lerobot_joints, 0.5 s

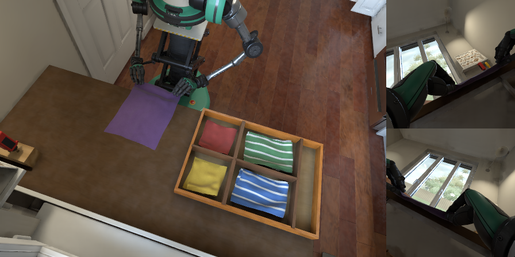R joints -24 13 -12 102 -13 51 18, 374 -89 741, 84 49 -23, 20 11 97, 0, tips 14 38 125, 17 49 125, 5 50 127, -13 47 121, -28 49 109. L joints 2 48 -57 101 -133 -64 155, 373 94 739, 85 -48 -23, -19 11 -97, 0, tips 13 -40 125, 17 -51 125, 3 -48 126, -13 -47 122, -28 -49 109. Torso joints 189. Base. Camera 1098 355 1764, -47 -8 -88, -30 95 7
{"right_j1.pos": -24.3, "right_j2.pos": 13.1, "right_j3.pos": -11.5, "right_j4.pos": 101.7, "right_j5.pos": -13.5, "right_j6.pos": 51.4, "right_j7.pos": 17.6, "right_grip.pos": 0, "right_thumb_x.pos": 14.2, "right_thumb_y.pos": 38.0, "right_thumb_z.pos": 124.8, "right_index_x.pos": 17.0, "right_index_y.pos": 49.0, "right_index_z.pos": 124.9, "right_middle_x.pos": 5.0, "right_middle_y.pos": 50.0, "right_middle_z.pos": 126.9, "right_ring_x.pos": -12.7, "right_ring_y.pos": 47.2, "right_ring_z.pos": 121.2, "right_little_x.pos": -28.0, "right_little_y.pos": 48.8, "right_little_z.pos": 108.8, "left_j1.pos": 2.1, "left_j2.pos": 48.1, "left_j3.pos": -57.0, "left_j4.pos": 101.3, "left_j5.pos": -133.1, "left_j6.pos": -63.6, "left_j7.pos": 154.6, "left_grip.pos": 0, "left_thumb_x.pos": 12.6, "left_thumb_y.pos": -40.0, "left_thumb_z.pos": 125.0, "left_index_x.pos": 17.1, "left_index_y.pos": -50.8, "left_index_z.pos": 125.5, "left_middle_x.pos": 3.4, "left_middle_y.pos": -48.1, "left_middle_z.pos": 126.2, "left_ring_x.pos": -12.8, "left_ring_y.pos": -47.2, "left_ring_z.pos": 122.1, "left_little_x.pos": -27.7, "left_little_y.pos": -49.3, "left_little_z.pos": 109.4, "t1.pos": 189.2, "forward.pos": 0.0, "left.pos": 0.0, "turn_left.pos": 0.0}

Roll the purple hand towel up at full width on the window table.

{"right_j1.pos": -25.8, "right_j2.pos": 14.1, "right_j3.pos": -11.5, "right_j4.pos": 105.1, "right_j5.pos": -13.3, "right_j6.pos": 46.5, "right_j7.pos": 19.1, "right_grip.pos": 0, "right_thumb_x.pos": 17.9, "right_thumb_y.pos": 62.0, "right_thumb_z.pos": 114.5, "right_index_x.pos": 19.1, "right_index_y.pos": 35.9, "right_index_z.pos": 119.5, "right_middle_x.pos": 4.7, "right_middle_y.pos": 41.3, "right_middle_z.pos": 122.1, "right_ring_x.pos": -12.6, "right_ring_y.pos": 47.4, "right_ring_z.pos": 121.6, "right_little_x.pos": -27.8, "right_little_y.pos": 48.7, "right_little_z.pos": 108.7, "left_j1.pos": 1.0, "left_j2.pos": 49.9, "left_j3.pos": -56.2, "left_j4.pos": 104.9, "left_j5.pos": -129.8, "left_j6.pos": -60.0, "left_j7.pos": 153.5, "left_grip.pos": 0, "left_thumb_x.pos": 17.5, "left_thumb_y.pos": -64.7, "left_thumb_z.pos": 114.7, "left_index_x.pos": 19.2, "left_index_y.pos": -36.7, "left_index_z.pos": 119.8, "left_middle_x.pos": 4.6, "left_middle_y.pos": -40.3, "left_middle_z.pos": 122.3, "left_ring_x.pos": -12.7, "left_ring_y.pos": -47.4, "left_ring_z.pos": 122.0, "left_little_x.pos": -27.8, "left_little_y.pos": -50.1, "left_little_z.pos": 109.3, "t1.pos": 189.3, "forward.pos": -0.2, "left.pos": 0.0, "turn_left.pos": 0.0}
